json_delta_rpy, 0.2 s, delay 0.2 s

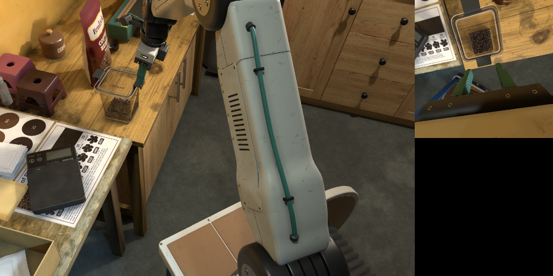R 149 -727 861, 16 -16 -97, -70 -71 1, 53. Camera 507 71 1583, -40 -52 -75, -85 52 9

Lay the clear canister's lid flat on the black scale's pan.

{"arm": {"position": {"x": 0.9, "y": -1.3, "z": -18.3}, "rotation": {"roll": 0.2, "pitch": -0.2, "yaw": 0.0}}}
